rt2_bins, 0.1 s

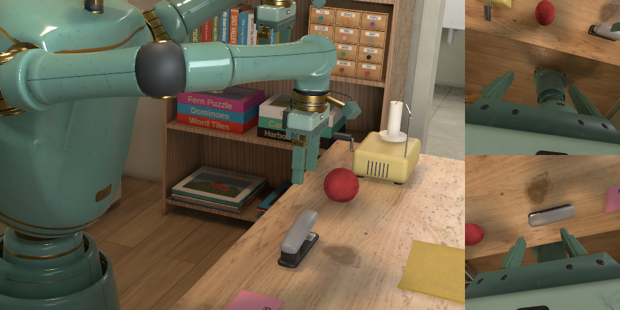R 610 -20 149, 1 -1 -100, 0 -100 1, 70. L 457 202 290, 0 0 -100, 0 -100 0, 110. Camera 996 -1306 658, -36 87 -34, 92 40 4

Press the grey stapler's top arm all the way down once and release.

0 124 126 138 128 129 128 1 128 128 128 128 128 128 0
